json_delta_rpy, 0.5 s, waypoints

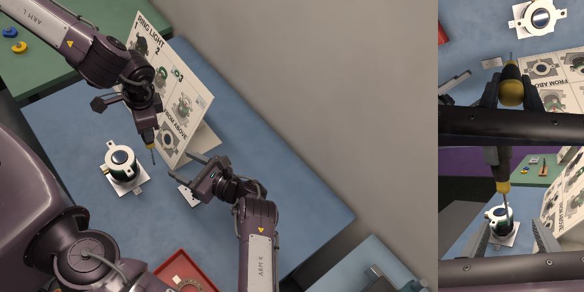R 394 -122 1095, -8 96 -26, 100 8 0, 60. L 377 -29 1171, 0 0 -100, 51 86 0, 28. Base. Camera 73 -474 1937, 43 32 -85, 64 -77 4

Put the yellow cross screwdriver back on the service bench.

{"right": {"position": {"x": 9.9, "y": 5.6, "z": 30.9}}, "left": {"position": {"x": 19.1, "y": -20.6, "z": -4.1}, "rotation": {"roll": 0.0, "pitch": 0.1, "yaw": 21.8}, "grip": 0.00}, "base": {"forward": 0.0, "left": -0.1, "turn_left": 0.0}}
